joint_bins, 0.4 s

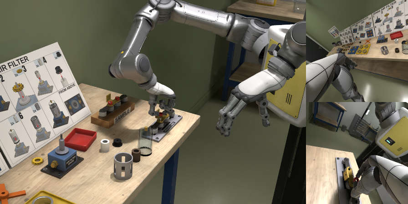R joints 98 49 -111 88 -45 87 41, 503 -156 65, 0 0 -100, -100 -2 0, 4, tips 18 37 122, 19 66 123, 7 48 70, -11 45 62. L joints 57 87 -18 123 -95 93 -131, 480 305 276, 0 0 -100, -100 0 0, 104, tips 9 10 133, 25 -112 135, 6 -113 135, -11 -113 131. Torso joints 705. Base. Camera 1016 1026 745, -34 -83 -44, -94 35 6

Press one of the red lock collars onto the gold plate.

126 127 128 127 127 127 127 0 128 128 128 128 128 128 128 128 128 128 128 128 128 128 128 128 128 128 128 255 128 128 128 128 128 128 128 128 128 128 128 128 128 128 128 128
